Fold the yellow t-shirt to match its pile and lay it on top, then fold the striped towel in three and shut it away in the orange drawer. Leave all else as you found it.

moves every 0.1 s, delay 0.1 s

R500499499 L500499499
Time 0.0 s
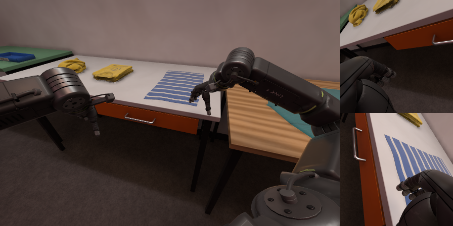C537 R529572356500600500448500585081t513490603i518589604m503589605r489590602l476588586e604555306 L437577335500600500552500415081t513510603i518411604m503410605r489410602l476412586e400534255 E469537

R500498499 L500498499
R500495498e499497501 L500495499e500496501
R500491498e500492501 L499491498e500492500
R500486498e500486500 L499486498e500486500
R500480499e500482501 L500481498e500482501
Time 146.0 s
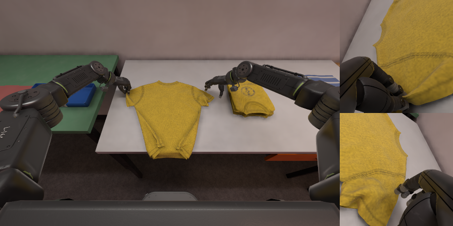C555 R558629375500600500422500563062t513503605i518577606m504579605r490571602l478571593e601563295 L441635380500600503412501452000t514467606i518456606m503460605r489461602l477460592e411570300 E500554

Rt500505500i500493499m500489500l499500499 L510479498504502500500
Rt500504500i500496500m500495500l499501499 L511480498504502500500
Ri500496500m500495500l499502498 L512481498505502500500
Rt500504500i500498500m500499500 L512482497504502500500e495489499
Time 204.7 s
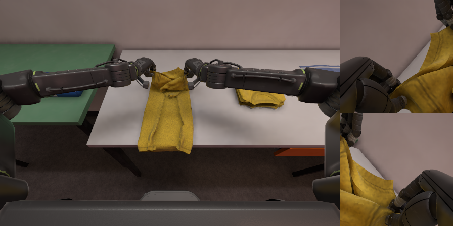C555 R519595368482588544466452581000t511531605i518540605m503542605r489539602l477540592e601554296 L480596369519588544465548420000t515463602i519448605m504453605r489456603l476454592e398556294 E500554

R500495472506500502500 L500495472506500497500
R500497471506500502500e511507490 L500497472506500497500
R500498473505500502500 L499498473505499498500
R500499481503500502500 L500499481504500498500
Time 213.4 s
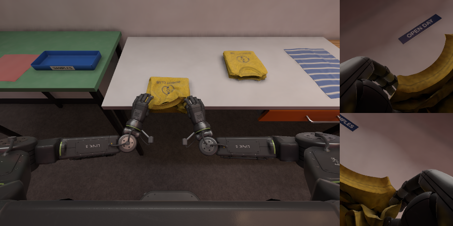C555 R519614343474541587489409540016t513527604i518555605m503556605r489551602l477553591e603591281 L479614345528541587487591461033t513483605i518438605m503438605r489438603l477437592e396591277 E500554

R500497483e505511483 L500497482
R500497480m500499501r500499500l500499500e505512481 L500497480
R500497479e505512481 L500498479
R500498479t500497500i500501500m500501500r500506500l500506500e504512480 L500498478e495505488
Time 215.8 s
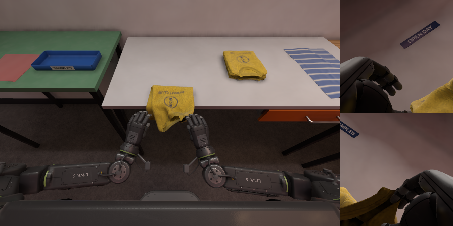C555 R519613319474541587488409540032t513517604i518561605m503562605r489562602l477564592e606603259 L479613321528541587487591461033t513483605i518438605m503438605r489437603l477437592e391597261 E500554

hold
L493485501496502501500t500501500i500499500m500499500r500499500l500499500
L486471503491504503500t500506500i500494500m500494500r500494500l500493500
L483462505488505504500t500512500i500488500m500488500r500488500l501490500
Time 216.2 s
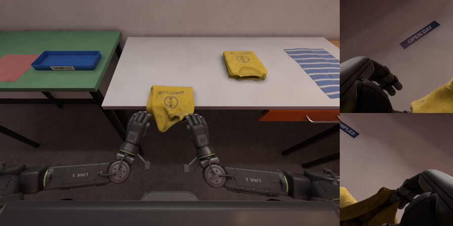C555 R519613319474541587489409540032t513517604i518561605m503562605r489562602l477564592e606603259 L478611321528544585486590459034t513484605i518438605m503437605r489437603l477436592e388593260 E500554

L485464505488505504500t500516500i500484500m500484500r500485500l500485498
L491475503492504503500t500514500i500487500m500487500r500487499l500488497
hold
L499496500
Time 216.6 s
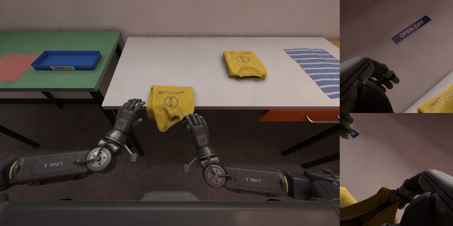C555 R519613319474541587488409540032t513517604i518561605m503562605r489562602l477564592e607603259 L473600323531556577480583448067t513500605i518421606m503421605r489421602l477420590e382582259 E500554

hold
hold
hold
L503495517494500503500
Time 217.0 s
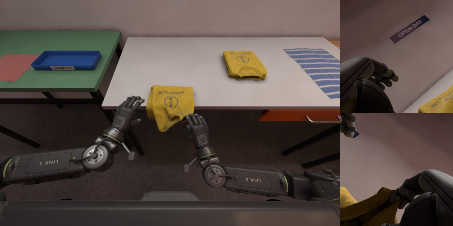C555 R519613319474541587488409540032t513517604i518561605m503562605r489562602l477564592e607603259 L473600323531556577479583448070t513502605i518420606m503419605r489419602l477420590e382582259 E500554

L505490534488500505500
L508486544484501507500e509484535
L508486542484501507500e510480537
L509489536484500507500
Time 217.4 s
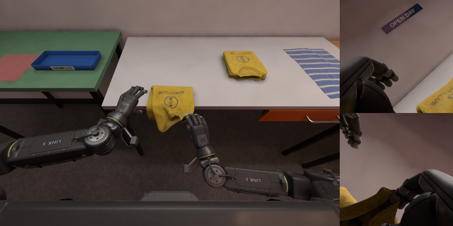C555 R519613319474541587489409540032t513517604i518561605m503562605r489562602l477564592e606603259 L475597336527569567474572436070t513502605i518420606m503419605r489419602l477420590e384578269 E500554

L509492531484500506500
L509494528484499506500
L510494526485499506500
L510495524485499506500
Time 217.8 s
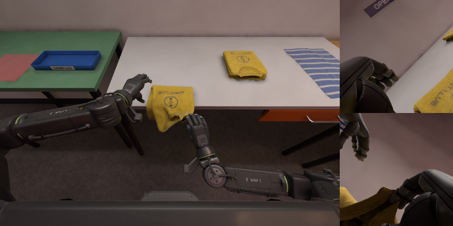C555 R519613319474541587489409540032t513517604i518561605m503562605r489562602l477564592e606603259 L478596346521583552469556423070t513502605i518420606m503419605r489419602l477419590e389572281 E500554

L511495523485499506500
L510496521485500506500
L510496520485499506500
L510497519486499506500
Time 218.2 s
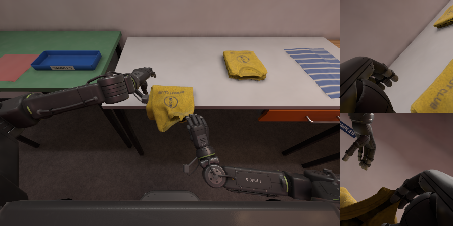C555 R519613319474541587489409540032t513517604i518561605m503562605r489562602l477564592e606603259 L481595354514592535467538414070t513502605i518420606m503419605r489419602l477419590e396567290 E500554

L510497518486499506500e522483523
L509498517486499506500e524483522
L508498516485499506500
L508500515486499506500
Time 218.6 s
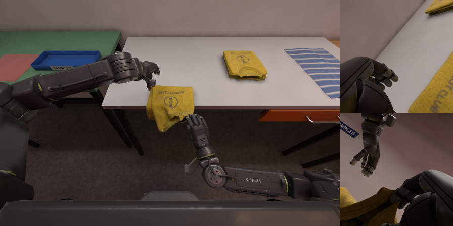C555 R519613319474541587489409540032t513517604i518561605m503562605r489562602l477564592e606603259 L484595360507598518466519408070t513502605i518420606m503419605r489419602l477419590e404561298 E500554

L507503514487499505500
L507508513488499505500
L506513512488499505500
L506517512488499505500
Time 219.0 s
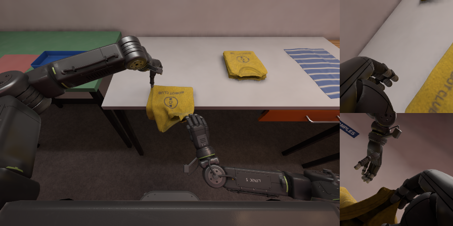C555 R519613319474541587489409540032t513517604i518561605m503562605r489562602l477564592e606603259 L486598365500600502466502406070t513502605i518420606m503419605r489419602l477419590e412559304 E500554

L505517510489499504500
L503512507492499503500
L501506502
hold
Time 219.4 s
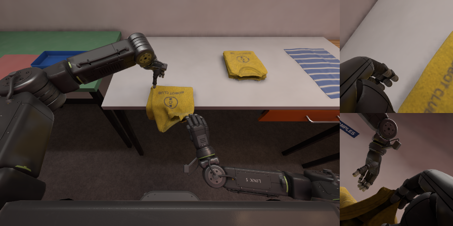C555 R519613318474541587489409540032t513517604i518561605m503562605r489562602l477564592e606603259 L487603367496599490467490406070t513502605i518420606m503419605r489419602l477419590e418560306 E500554

hold
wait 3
L500499500
L499499500
hold
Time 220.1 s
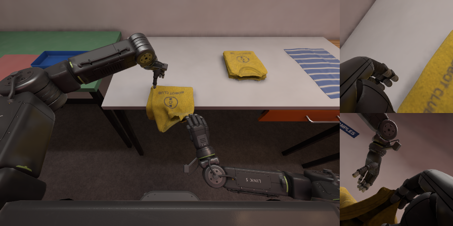C555 R519613318474541587489409540032t513517604i518561605m503562605r489562602l477564592e606603259 L487603367496599491467490406070t513502605i518420606m503419605r489419602l477419590e419560307 E500554

hold
hold
L498503502t500499500i500502500m500503500r500504500l500503501
L497508505t500497500i500504500m500505500r500506500l500505502
L496512507i500504500r500506500
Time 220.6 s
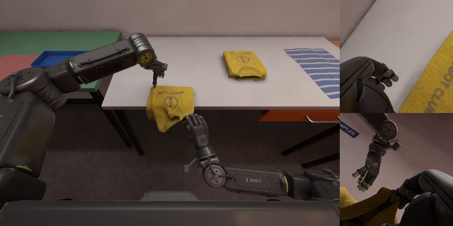C555 R519613319474541587489409540032t513517604i518561605m503562605r489562602l477564592e606603259 L487603368496599491467490406069t513502605i518421606m503421605r489421602l477422591e419560307 E500554

L496514506t500497500i500504500m500505500r500504500
L497516504t500497500i500504500
L498517503
L499519501t500497500
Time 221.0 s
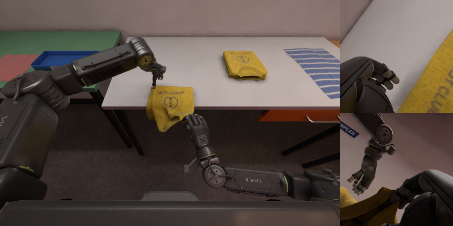C555 R519613318474541587489409540032t513517604i518561605m503562605r489562602l477564592e606603259 L486609370496599490467490406059t513498605i518426606m503426605r489426602l477425592e419563306 E500554

L499520500e501507499
L499523499t500500499i500499500
L499522499t500497500i500503500m500502500r500506500l500506500
L500516499t500500499i500500499m500501500r500501500l500502500
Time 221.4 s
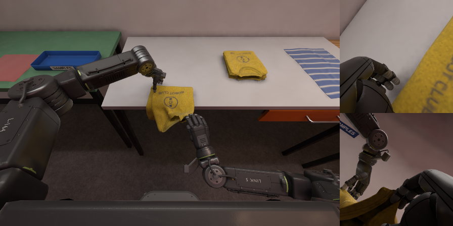C555 R519613318474541587489409540032t513517604i518561605m503562605r489562602l477564592e606603259 L486616371496599491467490406057t513496605i518427606m503427605r489426602l477425592e420566306 E500554

L500508499t500495500i500502500m500502500r500503500l500502500
Lt500499500i500499500m500499500r500497500l500496500
Ll500497500
Li500499500
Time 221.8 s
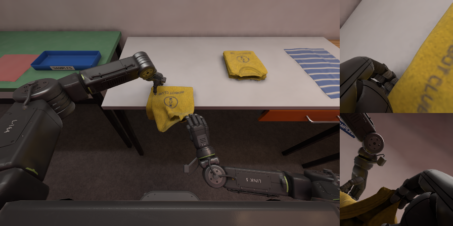C555 R519613319474541587489409540032t513517604i518561605m503562605r489562602l477564592e606603259 L486619371496599491467490406054t513494604i518428605m503428605r489428602l477426592e420567306 E500554

Lt500497500i500503500m500503500r500504500l500503500
Lt500495500i500505500m500505500r500505500l500504500
L499500498t500495500i500505500m500505500r500505500l500504500
Lt500495500i500505500m500505500r500505500l500504500
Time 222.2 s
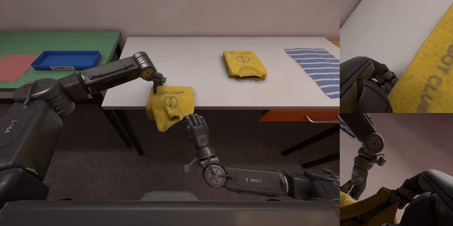C555 R519613319474541587489409540032t513517604i518561605m503562605r489562602l477564592e606603259 L486619371496599491467490406049t512493604i518431605m503431605r489431602l477429592e420567306 E500554

L499501497t500495500i500505500m500505500r500505500l500504500
Lt500495500i500505500m500505500r500505500l500504500
Lt500495500i500505500m500505500r500505500l500504500
L499501498t500495500i500505500m500505500r500505500l500504500
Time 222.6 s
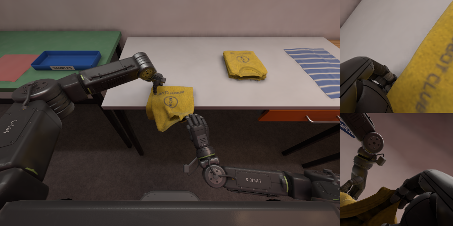C555 R519613319474541587489409540032t513517604i518561605m503562605r489562602l477564592e606603259 L485619370496599491467490406041t512490604i518437605m503436605r489436602l477433592e420567306 E500554

Lt500495500i500505500m500505500r500505500l500504500
Lt500495500i500505500m500505500r500504500l500504500
Lt500494500i500505500m500505500r500505500l500504500
Li500506500m500505500r500504500l500504500
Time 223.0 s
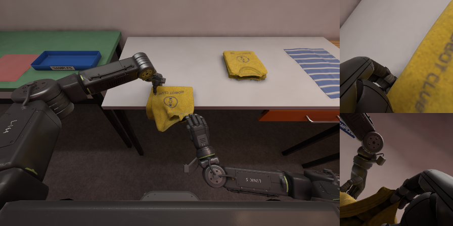C555 R519613319474541587489409540032t513517604i518561605m503562605r489562602l477564592e606603259 L485619370496599490467490406033t512488605i518442605m503443605r489442602l477439592e419567306 E500554

Lt500494500i500506500m500505500r500504500l500505500
Lt500493500i500506500m500505500r500504500l500505500
Lt500493500i500506500m500506500r500504500l500505500
Lt500492500i500506500m500506500r500505500l500505500
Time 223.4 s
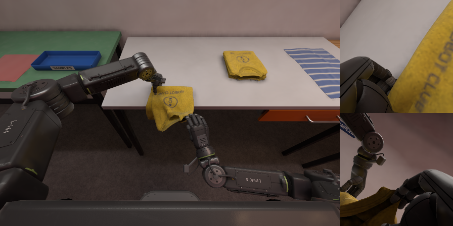C555 R519613319474541587489409540032t513517604i518561605m503562605r489562602l477564592e606603259 L485619370496599490467490406025t512486605i518449606m503448606r489447602l477444592e419567306 E500554

Lt500497499i500507499m500506499r500505500l500506500
Li500507499m500506499r500505500l500506500
Li500507499m500506500r500505500l500506500
Li500506499m500505500r500505500l500506500
